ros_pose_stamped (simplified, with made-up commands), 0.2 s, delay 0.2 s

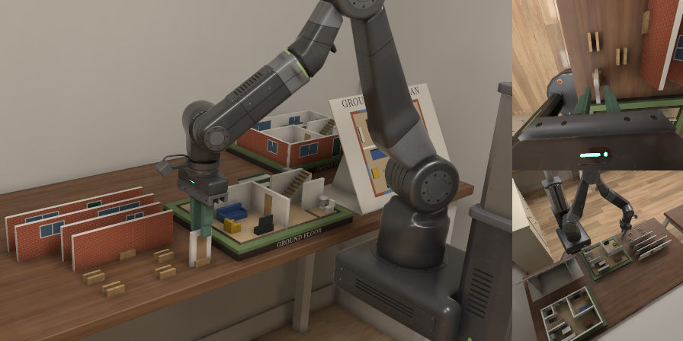R 300 395 882, 0 0 -100, 100 -1 0, 24. Base. Camera -667 1121 1460, 70 -63 -35, -65 -76 6
pose: {position: {x: 0.2997, y: 0.3953, z: 0.8825}, orientation: {x: 0.711, y: 0.703, z: -0.001, w: 0.002}}
gripper: {position: 0.0243}
base: {forward: 0.0000, left: 0.0000, turn_left: 0.000}

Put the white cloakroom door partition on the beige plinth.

pose: {position: {x: 0.2997, y: 0.3957, z: 0.8609}, orientation: {x: 0.711, y: 0.703, z: 0.000, w: 0.002}}
base: {forward: 0.0000, left: 0.0001, turn_left: 0.000}
